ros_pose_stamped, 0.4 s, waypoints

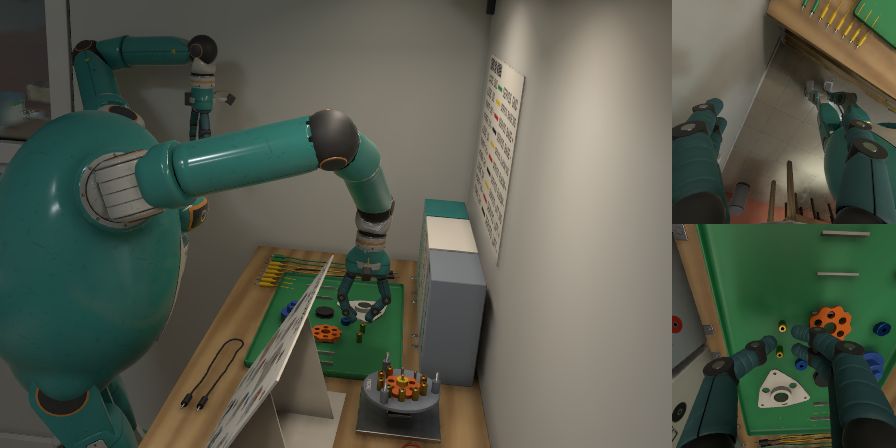R 486 -168 67, -4 1 -100, -93 37 4, 16, tips 0 -17 145, 12 16 146, -12 16 146. L 253 376 298, 0 0 -100, 0 -100 0, 126, tips 0 75 145, 12 -74 147, -12 -74 147. Base. Camera -51 -1385 691, 34 89 -31, 94 -34 7
right_pose: {position: {x: 0.4864, y: -0.1684, z: 0.0673}, orientation: {x: 0.562, y: -0.827, z: -0.016, w: 0.013}}
right_gripper: {position: 0.0155}
right_thumb: {thumb_x: 0.0000, thumb_y: -0.0168, thumb_z: 0.1454}
right_index: {index_x: 0.0115, index_y: 0.0159, index_z: 0.1464}
right_middle: {middle_x: -0.0115, middle_y: 0.0157, middle_z: 0.1465}
left_pose: {position: {x: 0.2530, y: 0.3757, z: 0.2983}, orientation: {x: -1.000, y: 0.000, z: -0.001, w: 0.002}}
left_gripper: {position: 0.1261}
left_thumb: {thumb_x: 0.0000, thumb_y: 0.0751, thumb_z: 0.1454}
left_index: {index_x: 0.0115, index_y: -0.0740, index_z: 0.1466}
left_middle: {middle_x: -0.0115, middle_y: -0.0740, middle_z: 0.1466}
base: {forward: 0.0000, left: 0.0000, turn_left: 0.000}

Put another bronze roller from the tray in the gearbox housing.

right_pose: {position: {x: 0.4898, y: -0.1662, z: 0.0305}, orientation: {x: 0.533, y: -0.846, z: -0.017, w: 0.013}}
right_gripper: {position: 0.0160}
right_thumb: {thumb_x: 0.0000, thumb_y: -0.0170, thumb_z: 0.1454}
right_index: {index_x: 0.0115, index_y: 0.0164, index_z: 0.1467}
right_middle: {middle_x: -0.0115, middle_y: 0.0160, middle_z: 0.1468}
left_pose: {position: {x: 0.2526, y: 0.3756, z: 0.2986}, orientation: {x: -1.000, y: 0.000, z: -0.001, w: 0.001}}
base: {forward: 0.0000, left: -0.0001, turn_left: 0.000}
